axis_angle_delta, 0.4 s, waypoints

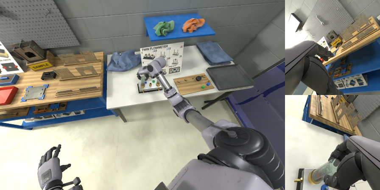R 594 -354 970, 1 0 -100, 86 51 1, 30, tips 15 25 123, 22 69 125, 5 69 124, -12 43 55, -28 40 51. L 434 321 1016, 48 6 -88, -88 8 -47, 96, tips 15 12 123, 26 -105 124, 5 -106 125, -16 -106 122, -40 -102 103. Base. Head -39 62. Camera 211 -41 1614, 37 -29 -88, -63 -78 0

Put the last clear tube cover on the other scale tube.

right position: -0.4 0.1 -1.2; rotation: 0.00 0.02 -1.00 41.3; gripper: 1.5; thumb: 0.3 2.6 -0.8; index: -0.1 -1.3 -0.3; middle: 0.0 -1.3 -0.4; ring: 0.0 -0.1 0.1; little: 0.0 -0.1 0.0
left position: -0.1 0.1 0.0; rotation: 0.77 0.63 -0.10 0.1
base: 0.0 0.0 0.0
